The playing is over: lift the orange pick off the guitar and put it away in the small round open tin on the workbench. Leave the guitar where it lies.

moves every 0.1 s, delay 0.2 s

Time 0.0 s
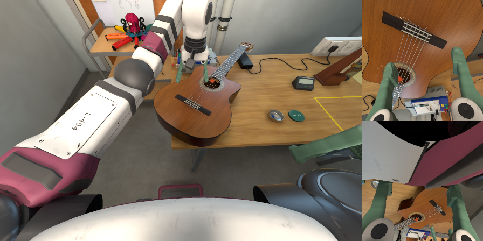C558 R565561269500600500400500496100e618530257 L510589354500600500400500496100e472551310

hold
R496499500498501503500 L496499503500499500500
R489497500494503509500 L489497508501497499500
R482494502491505515500 L481496514502495498500
R477492504488507519500e502514512 L473496519502494497500
R474489505483508522500e502517507 L468495521503493497500
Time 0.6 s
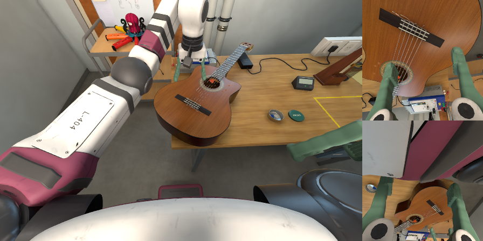C557 R562560269491599494400491499100e618532259 L507588356501600501400501493100e471551311

R472485505479508526500e502525511 L466493521503492497500
R475480506475508529500e499540524 L465492519503491497500
R480476508471507529500e494553532 L464492518503492497500
R486474510468503528500 L464494518503492498500
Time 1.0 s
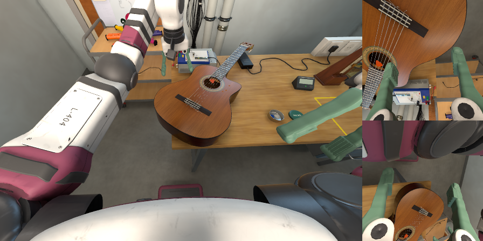C557 R550552271450580468414455522100e619545268 L491584366506600506402507480100e459549314

R492473511466499527500 L463495517504492498500
R498474511464494525500 L462496514504492498500
R504475511465489522500 L461495512503492498500
R511478512467483520500 L461494510503492498500
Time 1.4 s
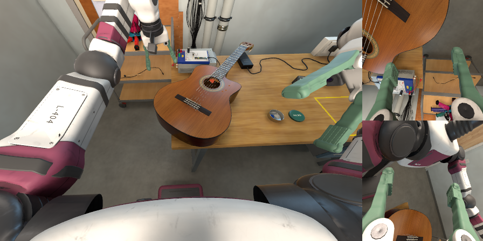C558 R546542275427536441433442547100e613566278 L477582372508599512405512470100e451549314

R517481514468478519500 L462493509504492499500
R522485516471473517500 L467495508503493499500
R527488519475470515500 L474496506502495499500
R529493523479467513500 L484497503502497500500
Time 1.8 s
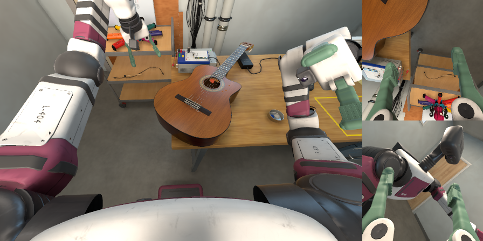C558 R552533282445479419435450557100e594590290 L460580377509598518410516460100e441549314

R531498527483465513500
R530502530488463512500
R529506533492463511500
R526511536495463511500
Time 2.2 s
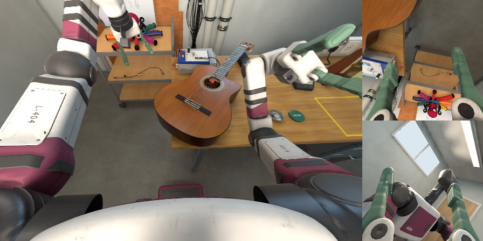C558 R565531293497447415421449534100e570602295 L455579378509598520412517457100e436549314

R523515538497463511500
R522518540501464511500
R521521543503465511500
R518523546505466512500
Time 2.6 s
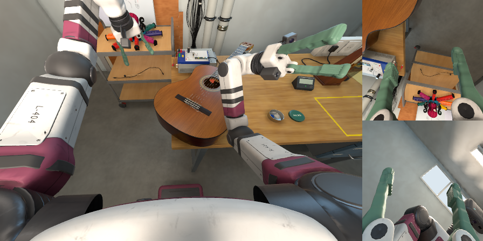C558 R576537309550446433422438493100e551603297 L455579378509598520412517457100e436549314

R515523547507467513500
R510525548509468514500
R505528548510469515500
R500530547511471516500
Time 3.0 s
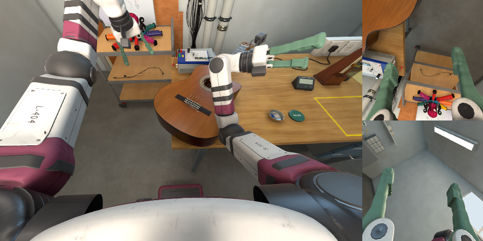C558 R583547330585463464449428453100e543602298 L455579378509598520412517457100e436549314

R496530546512472517500
R491531545512473519500
R486533543511474520500
R480535540511475521500
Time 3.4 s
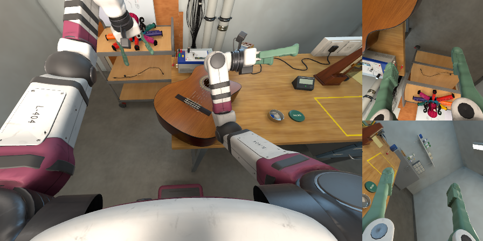C558 R581563354600493505499433426100e540600299 L455579378509598520412517457100e436549314

R474536538511476523500
R469535535509478524500
R465534532508479524500
R462533529508480524500
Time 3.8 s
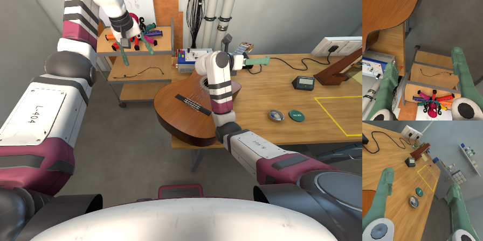C558 R569580370589522540545453424100e540600299 L455579378509598520412517457100e436549314

R462532525507481523500
R465528520505483521500
R469525516504486519500
R476521513504489515500
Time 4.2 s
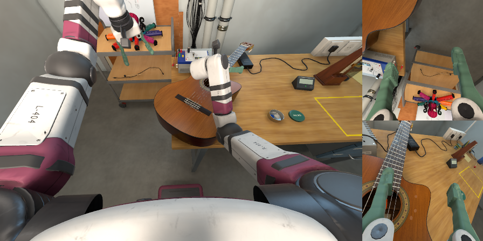C558 R554592381567541562573478436100e541601298 L455579378509598520412517457100e436549314

R482515511504491512500
R490508508503494508500
R498503503
hold
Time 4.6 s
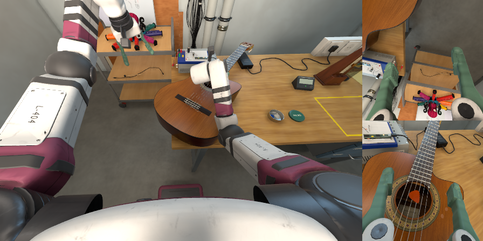C558 R543601386547549574585499447100e543603297 L455579378509598520412517457100e436549314

hold
hold
hold
hold
R501499500
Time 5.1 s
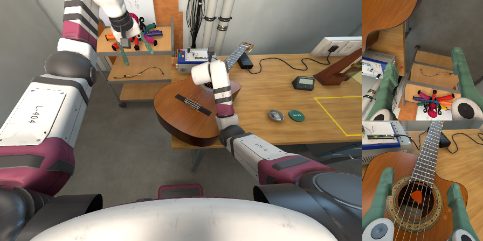C558 R543601386545549574585500448100e544603297 L455579378509598520412517457100e436549314

hold
R500499500
hold
hold
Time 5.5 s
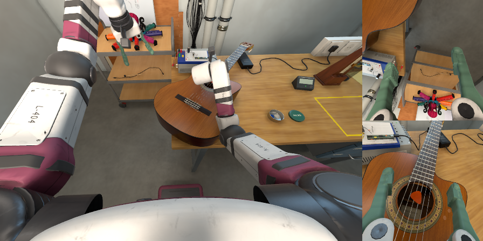C558 R543601386545549574585500448100e544603297 L455579378509598520412517457100e436549314

R501501501500499500460
R501503502500499500460
R501505502500499500460
R501505502
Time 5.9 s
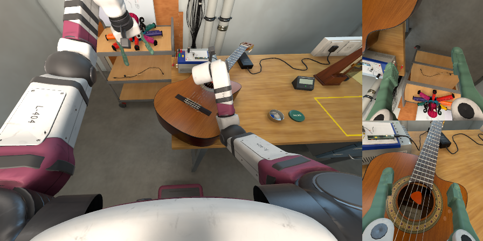C558 R543602387545549575586500449100e545603297 L455579378509598520412517457100e436549314

R501506501500499500460
R500507501500498500460
R500507500500498500460
R501507500500499500467
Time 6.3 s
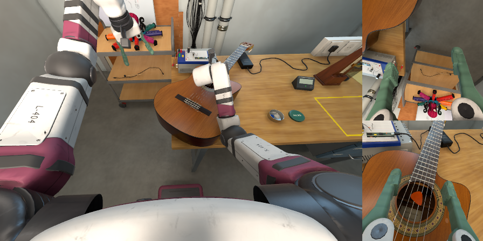C558 R543605388543549576587500450068e546604296 L455579378509598520412517457100e436549314

R501507500500499500500
R501507500500498500500
R500506500
R500504500
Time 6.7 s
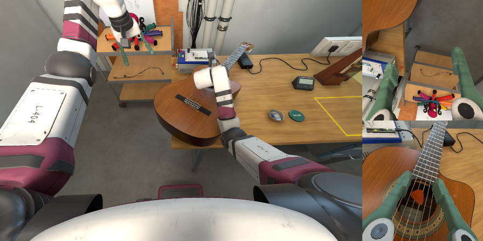C558 R544607388542549576588500452037e546605295 L455579378509598520412517457100e436549314

hold
hold
hold
hold
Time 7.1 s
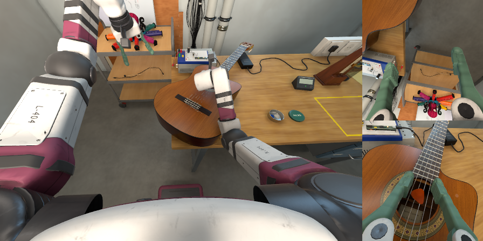C558 R544609388541549577588500453035e546606295 L455579378509598520412517457100e436549314

R499503499
R498506499
R499508500
R500507500
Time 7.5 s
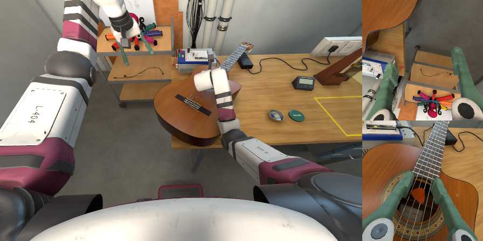C558 R543610388541549577588500453035e546606294 L455579378509598520412517457100e436549314

R500508500
R500509500
R499508501
R499507501500500500496
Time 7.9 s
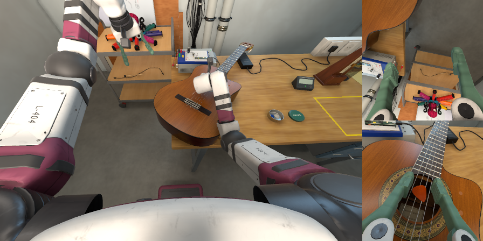C557 R543613388541549577588500453035e546607294 L455579379509598520412517457100e436549314

R499507502
R499507503499500501490
hold
hold
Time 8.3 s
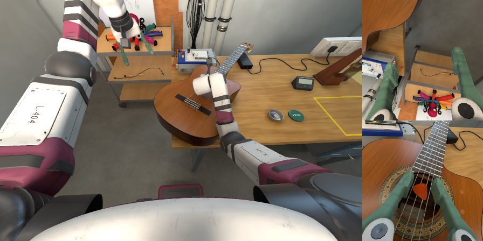C557 R543613388541548577588500453035e545607294 L455579379509598520412517457100e436549315

hold
hold
hold
hold
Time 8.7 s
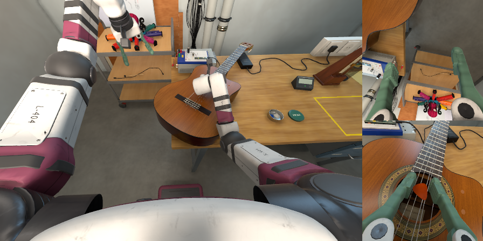C557 R543614388541549577588501453025e545607293 L455579379509598520412517457100e436549315

hold
R498504502
R498505502499499500494
hold
R498505502499500500500
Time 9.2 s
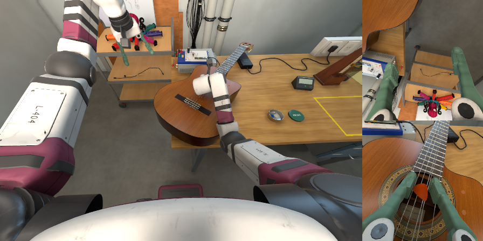C557 R543614388541549577588501453025e545607293 L455579379509598520412517457100e436549314

R498504502
hold
hold
hold
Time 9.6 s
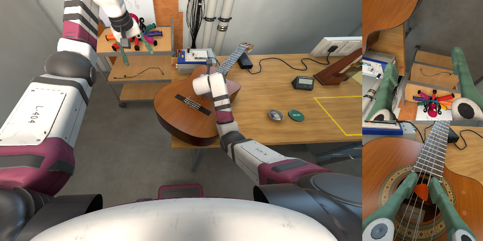C557 R543614388541549577588500453020e545607293 L455579379509598520412517457100e436549314

hold
R498503500
R497502499
R496502498
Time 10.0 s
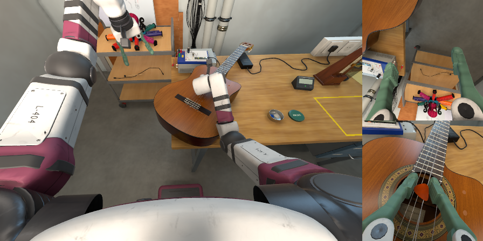C557 R543614388541549577588500453020e545607293 L455579379509598520412517457100e436549314

R495502496
R495501495
R494501495
R494501495
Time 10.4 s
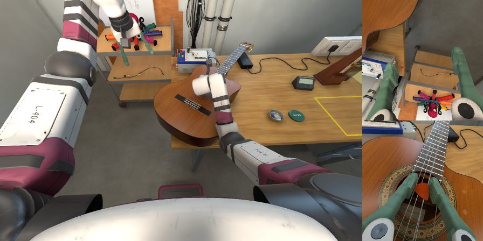C558 R542614387542549577588500452021e544608292 L455579378509598520412517457100e436549314

R494501494
hold
R495502497500499500496
hold
